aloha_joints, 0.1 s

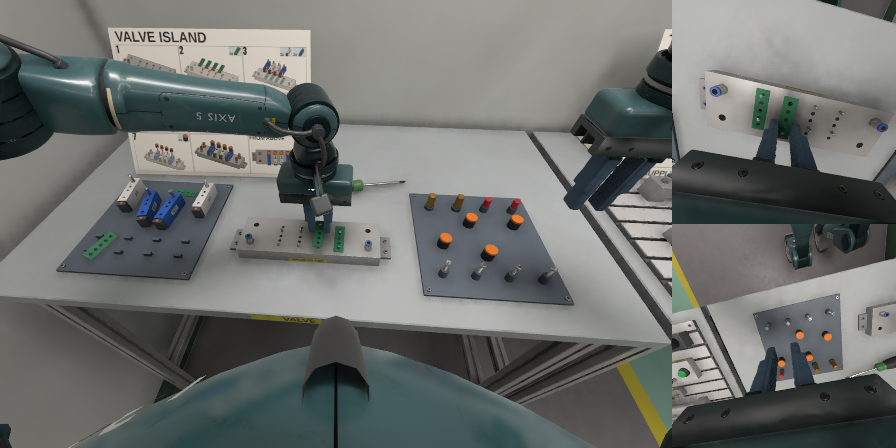R joints 138 68 -121 119 -69 95 -129, 363 -306 191, 0 0 -100, 7 100 0, 20. L joints 99 18 -106 94 -83 75 -111, 453 29 44, 2 -1 -100, 8 100 -1, 17. Torso joints 359. Base. Head 0 48. Camera 108 0 429, 67 0 -74, 0 -100 0
[1.734, 0.313, -1.857, 1.638, -1.441, 1.312, -1.935, 0.15, 2.400, 1.192, -2.105, 2.072, -1.202, 1.656, -2.258, 0.18, 0.359, 0.000, 0.000, 0.000, 0.000, 0.838]

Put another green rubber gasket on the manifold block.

[1.723, 0.311, -1.862, 1.635, -1.450, 1.304, -1.934, 0.11, 2.400, 1.192, -2.105, 2.071, -1.202, 1.656, -2.259, 0.18, 0.359, 0.000, 0.000, 0.000, 0.000, 0.838]
